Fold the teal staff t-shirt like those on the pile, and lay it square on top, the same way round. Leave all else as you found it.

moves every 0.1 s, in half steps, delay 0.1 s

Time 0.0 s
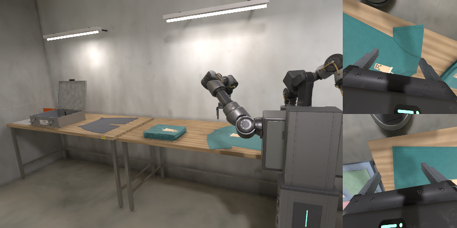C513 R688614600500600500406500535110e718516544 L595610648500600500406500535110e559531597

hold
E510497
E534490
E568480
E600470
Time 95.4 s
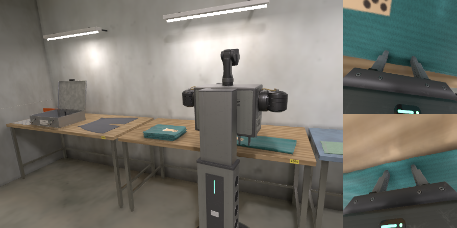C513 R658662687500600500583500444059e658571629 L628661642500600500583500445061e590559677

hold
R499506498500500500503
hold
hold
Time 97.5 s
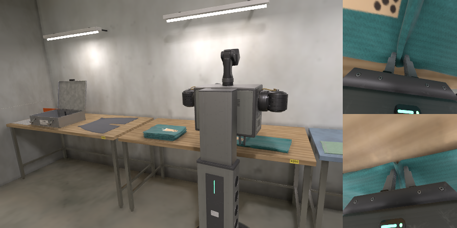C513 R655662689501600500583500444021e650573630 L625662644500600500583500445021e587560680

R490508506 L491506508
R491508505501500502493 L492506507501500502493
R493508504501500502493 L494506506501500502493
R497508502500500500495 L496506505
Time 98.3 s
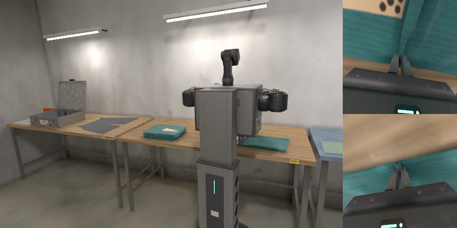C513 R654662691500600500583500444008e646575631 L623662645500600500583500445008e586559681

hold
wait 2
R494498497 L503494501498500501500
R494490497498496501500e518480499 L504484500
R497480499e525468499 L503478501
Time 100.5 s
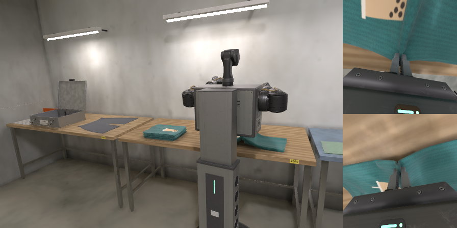C513 R654644689500600499584500445008e658558630 L624644644500600500583500445006e585546681

R506484494 L505484493
R509474492 L507476489
R510472490 L507472489
R510470490 L509470488
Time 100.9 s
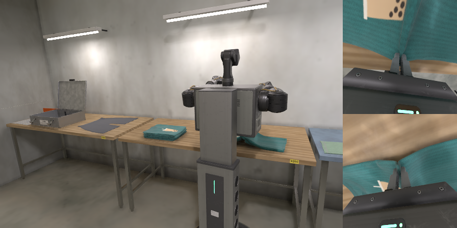C513 R655641688500600500583500445008e662555629 L625641642500600500583500444006e586543679

R512470489e526464490 L508470486
R512472489 L508470486
R512472489 L508472486
R508474491 L507474489
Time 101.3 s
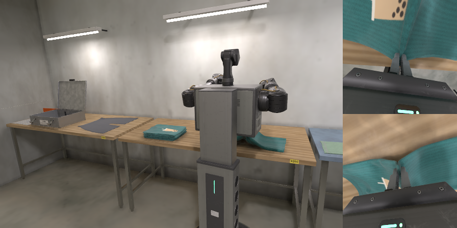C513 R657636686500600500583500445008e667549627 L627635640500600500583500444006e587539677

R508478493 L507480492
R505486497 L504486495
hold
hold
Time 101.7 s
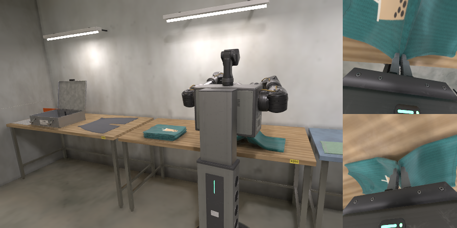C513 R659632685500600500583500445008e669546626 L628631639500600500583500444006e587537676

L499500498
hold
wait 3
R501490497 L501492497
R501480495500502500500 L502482496
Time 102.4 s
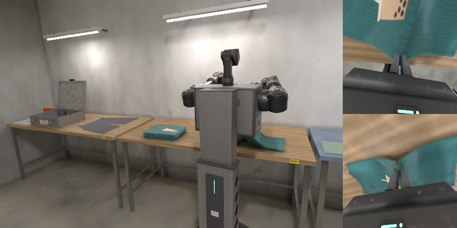C513 R659632685500600500583500445008e669546626 L628631639500600500583500444006e587537676

R503470494e507466492 L504470495
R505466493 L505466493
R504462491 L505462493
R504460491 L505460493
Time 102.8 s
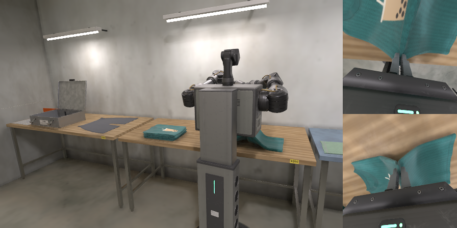C513 R660625684500600500583500444008e670540624 L629625637500600500583500444006e587532675

R504458491 L505458493
R506456490e502456487 L507456492e497462486
R506454490 L506456490
R506452490 L506454490
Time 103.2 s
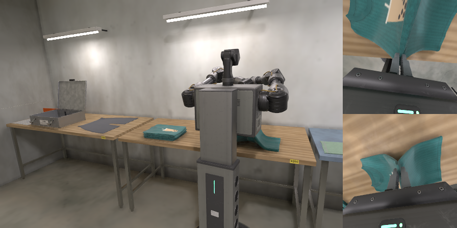C513 R661617682500600500583500444008e671532622 L630617636500600500583500444006e586525673

R504456491 L506456490
R506458490 L508458493e495460482
R504462491e498468489 L506462494e493452476
R505462493e495462487 L506464494e493456479
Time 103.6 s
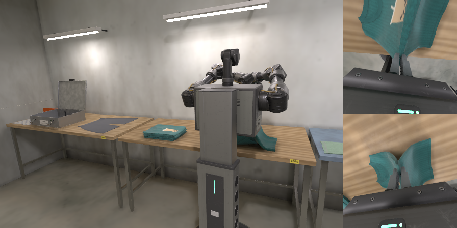C513 R662609680500600500583500444008e672526619 L632608635500600500583500444006e585518669

R502468492 L503468494
R501474495 L501474495
R501486497 L501486497
R502494499
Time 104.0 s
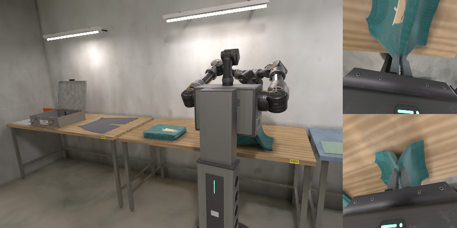C513 R662603679500600500583500444008e672522618 L632603633500600500583500444006e584514667

hold
L500498500
hold
hold
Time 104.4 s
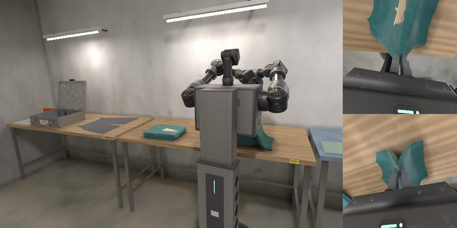C513 R662603679500600500583500444008e672522617 L632603634500600500583500444006e584513667

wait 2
R500496500 L500496500
R500486500e497486502 L499486498e501484497
R500472500e498472501 L499472498e502470499
R500458500e498458501 L499460498e502458499
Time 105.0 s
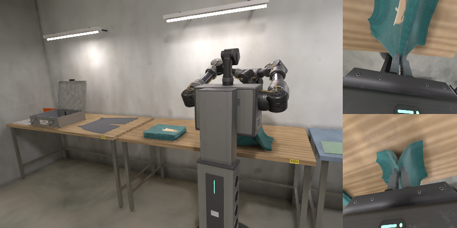C513 R662601679500600500583500444008e671519617 L632601634500600500583500444006e584511667

R499450498e497452499 L499450498e500454500
R499444498e495448499 L500444500e496448498
R500446500e497452499 L500446500e497450499
R500452500e498454501 L500452500e500454500
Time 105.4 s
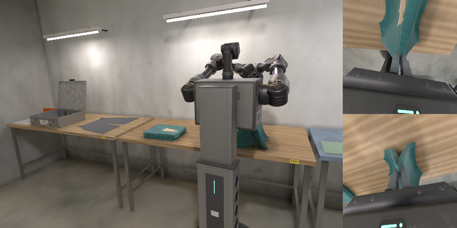C513 R662591679500600500583500444008e671509617 L632590634500600500583500444006e583501667

R500454500e498456501 L499456498e501456502
R500454500e498454501 L500454500e500454500
R500452500e498454501 L500454500e500454500
R499456498e500456500 L500456500e500456500
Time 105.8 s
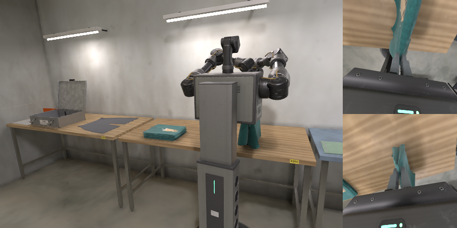C513 R662582679500600500583500444008e671501617 L632581634500600500583500444006e584492667

R499458498e500458500 L499458498e500458500
R500460500e500460500 L499460498e500460500
R500456500e498458501 L499456498e500458500
R500458500e498458501 L500458500e501458502
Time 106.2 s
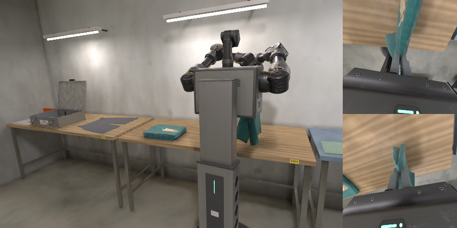C513 R662573679500600500583500444008e671492617 L632573633500600500583500444006e584484667

R499456498e498456501 L500456500e500456500
R499458498e498458501 L498458501e500458500
R500458500e500460500 L499460498e500460500
R500458500e500460500 L499460498e500460500
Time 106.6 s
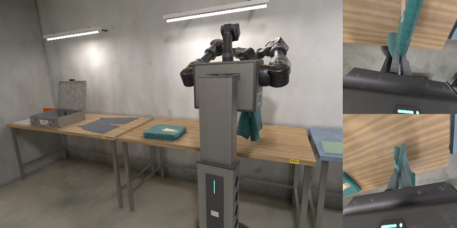C513 R662565679500600500583500444008e671484617 L632565634500600500583500444006e583476667

R500460500e500460500 L499460498e502460499
R500462500e501460502 L500462500e501460502
R500470500e502464503 L500470500e505466504
R500482500e502476503 L500482500e504478502
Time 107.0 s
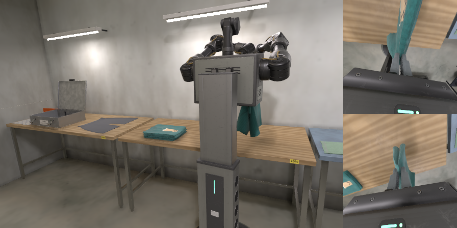C513 R662558679500600500583500444008e671476617 L632558633500600500583500444006e584468667

R500494500e501492502
hold
hold
hold
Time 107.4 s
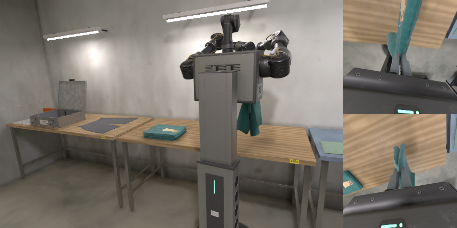C513 R662557679500600500583500444008e672476618 L632557634500600500583500444006e584467667

hold
hold
R499498498
hold
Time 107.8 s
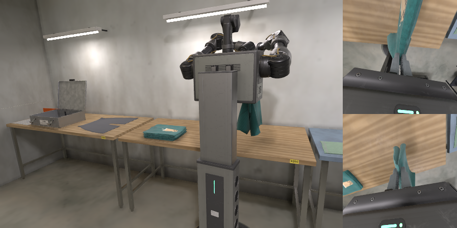C513 R662557679500600500583500444008e672475618 L632557634500600500583500444006e584467667

hold
hold
hold
hold
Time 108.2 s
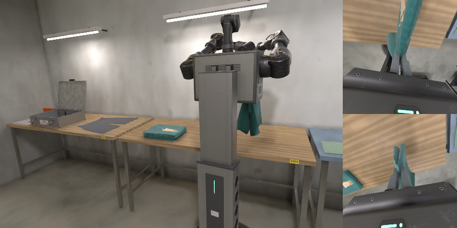C513 R662557679500600500583500444008e672475617 L632557634500600500583500444006e584467667

hold
R499498494499504498500 L488498503500504500500
R497498490499510498500 L476498502501510497500
R494498485499516498500 L466498506499516498500
R492498482498520497500e505490493 L460498507499522498500
R492498477496524498500e502484492 L455498510496524498500
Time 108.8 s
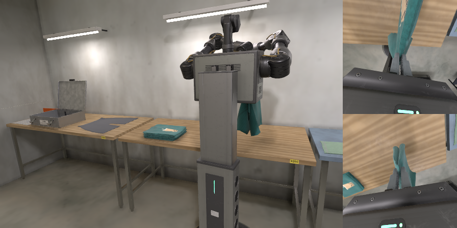C513 R662557677501600500578499438008e673475617 L628557634501600500578499438006e580466670

R488496475496528498500 L450498510496526498500
R485496474496530498500 L447498512496528498500
R481498472496532498500e507492492 L443498514497532499500
R479498468496534498500e503484489 L441496518496534498500
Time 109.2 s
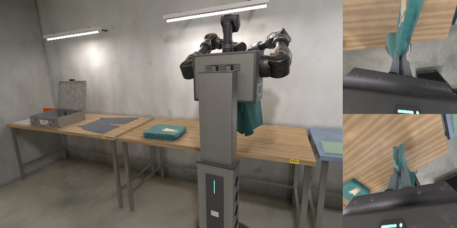C513 R659557672503600497565496424008e674472615 L618557636503600497566496425006e571466677

R476496466496534498500e503484489 L440496520496534498500
R472496463496536498500e501484490 L437496522496536498495
R469496462495538499500e499484491 L433498524496538498500
R464498461495538499500e499486494 L434498526495538499500
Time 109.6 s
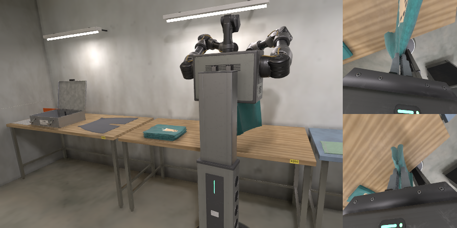C513 R655556665503600494546493411008e674469613 L606556641504600494546493411005e558466684

R459498461495538499500e497488495 L435498531496538500500
R455498461495540499500e494486494 L436498532496538500500
R451498459495540499500e494492497 L436498532496540500500
R447496459493540500500e497498499 L436498532496540500500
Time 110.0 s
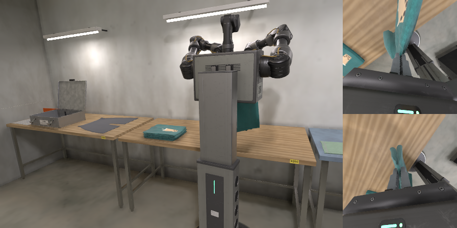C513 R647556658502599490521490403008e674467612 L593556647503599490521490403003e542468689

R445496460494540501500e496496500 L437498534496540500500
R441498462494540501500e491492501 L439496535494540501500
R440498463496538500500e490496503 L444498535494538501500
R435498463494538501500e492504507 L445498534495536503500
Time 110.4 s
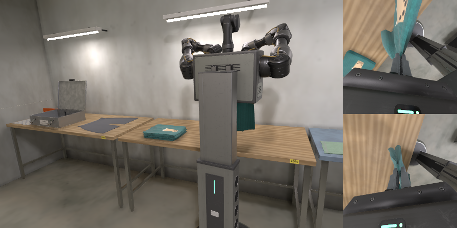C513 R636556650500599486494486401008e672466612 L581556653500599486494486401004e527470692

R436498465494536501500 L447498533497536502500
R435498468494534501500 L449496532497534502500
R437498471497532502500 L454496529497534502500
R437498474497532502500 L459498528497532502500e461492492
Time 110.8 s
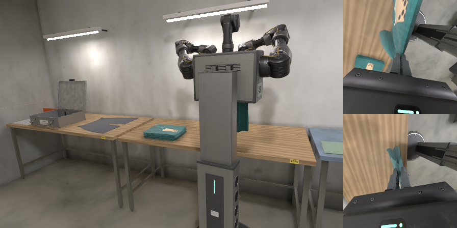C513 R623555643496599484471483406008e670468614 L571555660495599484471483406004e517472693

R440498477497530502500 L460498527497528502500e466482485
R447498480497526502500 L465498523497524502500e471482486
R450498480497524502500 L468498521498524501500e477484488
R454498485497520502500 L473498518499522503500e485484490
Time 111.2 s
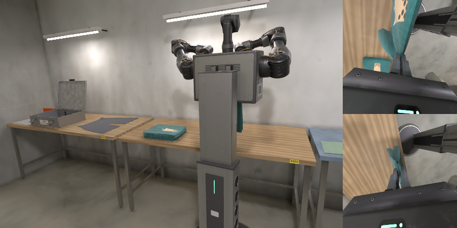C513 R612555639492598483454481413008e667470617 L563555665491598482454480413004e510469690

R461498488497516502500 L478498515499516503500e488486491
R477500492498510501500 L486498508498510501500e492492493
R491500496
hold
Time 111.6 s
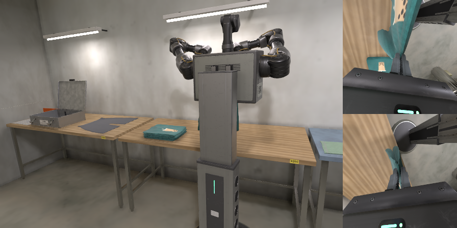C513 R605555637489598482446479418008e665472618 L559555667489598482446479418004e508468689

hold
hold
hold
hold
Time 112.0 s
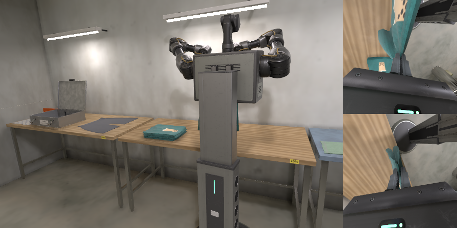C513 R605555637489598482446479418008e665472618 L560555667489598482446479418004e508468689

R502498499
hold
R502498499
hold
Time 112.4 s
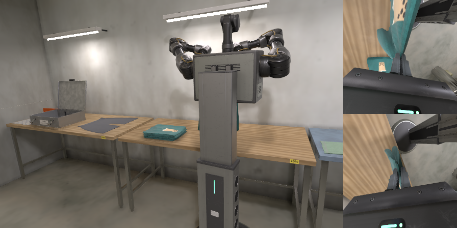C513 R605555637489598482446479418008e666472618 L559555667489598482446479418004e508468689

hold
hold
R500502500 L500504500
R500516500e502514499 L500516500e502516499
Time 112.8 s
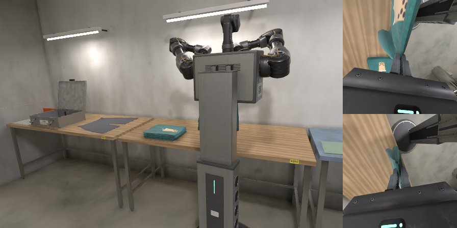C513 R605555637489598482446479418008e666472618 L559555667489598482446479418004e508468689

R500534500e502532499 L500532500e502532499
R500548500e503548501 L500548500e503546501
R500552500e503550501 L500552500e504550502
R500550500e503548501 L500550500e504548502
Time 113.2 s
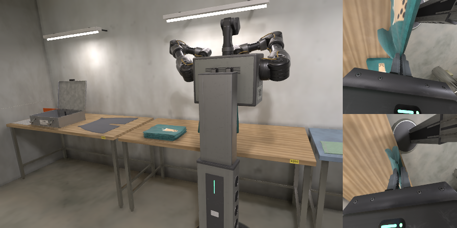C513 R605562637489598482446479418008e666480619 L559562667489598482446479418004e509476690

R500544500e502544499 L500542500e502544499
R501530497e501536495 L501530497e497536495
L501514497
hold
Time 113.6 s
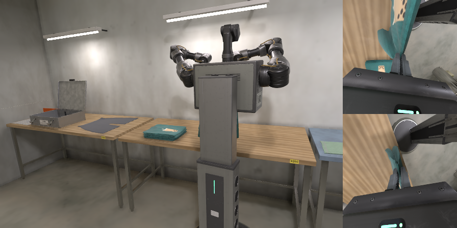C513 R605570637489598482446479418008e666487618 L560570667489598482446479418004e508483689

hold
hold
hold
hold
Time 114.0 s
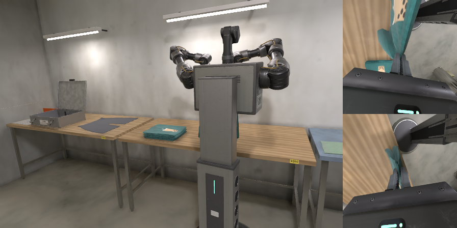C513 R605570637489598482446479418008e666487618 L560570667489598483446479418004e508483689

R500500500
hold
hold
hold
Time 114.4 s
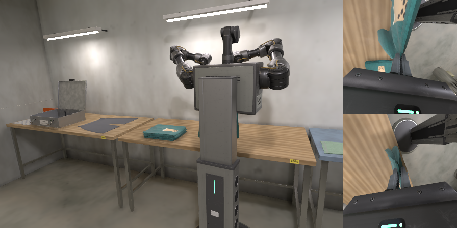C513 R605570637489598482446479418008e666487618 L560570667489598482446479418004e509483689

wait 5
R505512509503502501500 L506512510503500501500
R511524519504502500500 L512524521504500500500
R518534527506502499500 L519534528505502497500
R520538530507502496500 L521538532507502496500
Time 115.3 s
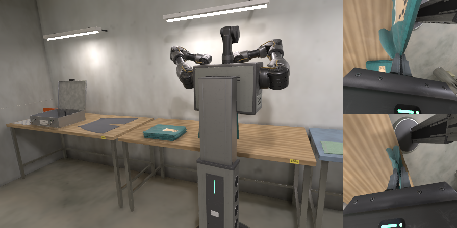C513 R606573639489598484446481418008e666489619 L561573669489598484446481418004e511485691

R523542533509500495500 L522542534509500495500
R523544533508500493500 L522544534509500495500
R525548536508500493500 L524548534509500492500
R527552540510500494500 L526552538509500492500
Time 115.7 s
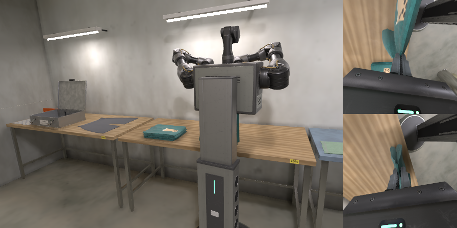C513 R611581646492599489445486418008e666494621 L565581676492599489445486418004e515491694

R529558543510500494500 L529556543509500492500
R530560545510502494500e494530513 L531558547510500494500e527534515
R532562548511502491500 L532562548512500493500e527536515
R534562547514500492500 L532564548514500492500e522538515
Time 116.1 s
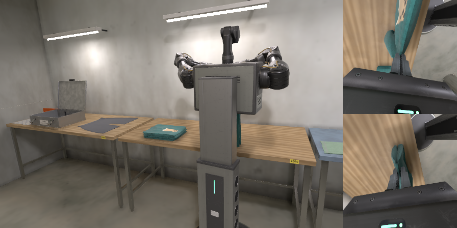C513 R616593654496600495444494417008e664500624 L571593685496600495445494417004e520498697

R532564548514500492500 L532564548513500490500
R533566550512500493500 L535566549513500490500
R537568553511500491500 L536568551511500491500
R537570553513500490500 L537570553512500493500
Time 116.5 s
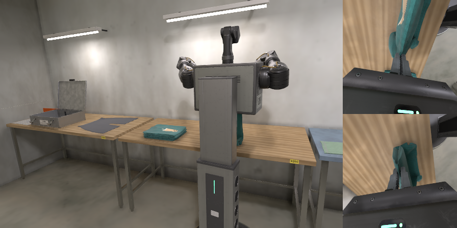C513 R623606664501600503444503417008e663509627 L578606694502600503445503417004e525508700

R537570553514500492500 L536570555514500492500
R535570554514500492500 L535570554513500490500
R534568552514500492500e493562508 L534568552513500490500
R532568551514502492500e491570508 L536566551513502490500e516566504
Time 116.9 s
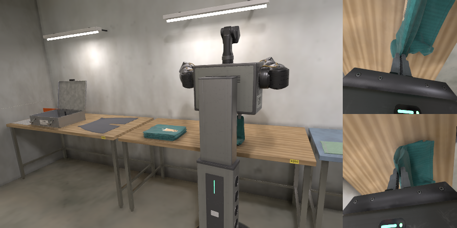C513 R630620675507599511445513417008e661520629 L585620705507599511445512417004e530518702

R533566550512502493500e494580506 L536566551513502490500e517566502
R534566552511500491500e491582501 L533566550513500490500e516562500
R535564549511500491500e491582496 L533564550511500491500
R531560547512500493500e488582495 L533560546512500493500
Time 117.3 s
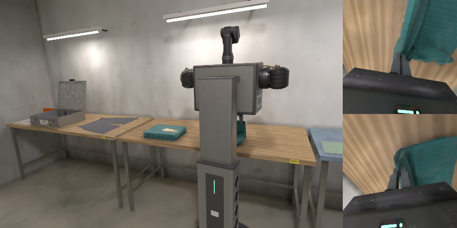C513 R637633685512598518446522419008e659536630 L591633715512598518446522419004e534530702

R529554543512500493500e484576493 L532554544512500493500
R527558540512500493500e479572491 L527556540509500492500
R526552541510500494500e470562492 L526550541509500492500
R524548537510500494500e467556494 L526546538509500492500
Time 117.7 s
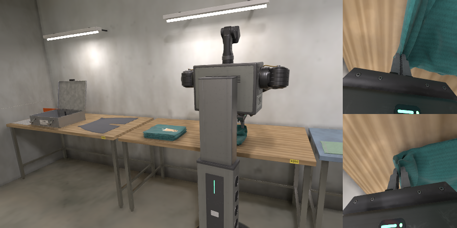C513 R642644693516596525447530421007e654550628 L597644724516596525447529420004e539539701

R520544535509500495500e459554493 L524544534510500494500
R520540530509500495500e453550495 L521538529508500493500
R517534525507500496500e447544491 L518532524506500494500
R514524520505500497500e451532491 L515526522504500495500
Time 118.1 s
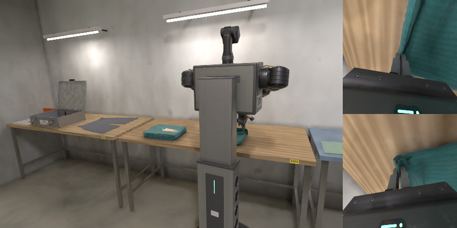C513 R647653700519594529448535422007e645559627 L601653730519594530448535422004e543546699

R506512510503502498500e469518495 L510516513503500498500
hold
hold
hold
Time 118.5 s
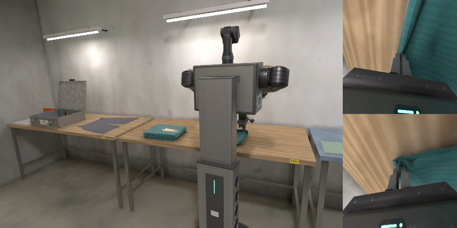C513 R648655702520593531448537423007e641562626 L603656733521593531449537423004e545548698

R500500500 L500500500
hold
hold
hold
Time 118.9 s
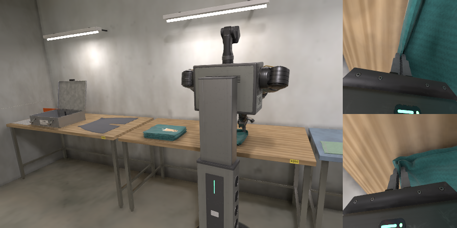C513 R648655702520593531448537423007e641562626 L603656733521593531449537423004e545548698

R500500500500498500520 L500500500500500500524
hold
hold
hold
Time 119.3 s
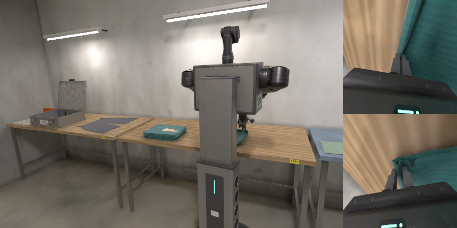C513 R648655702520593531448537423028e641562626 L603656733521593531449537423015e545548698

hold
hold
R498492497 L498492497
R495478491 L495478491
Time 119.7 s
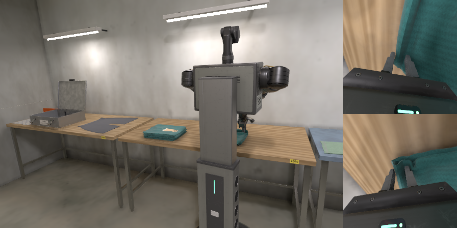C513 R648655702520593531448537423027e642561626 L603656733521593531449537423027e544548698

R493462488500500500503 L492462486502500499503
R491450484 L490450483
R494452481500500500505 L492452482500498500500
R500464477498500501500 L491462484497492499500
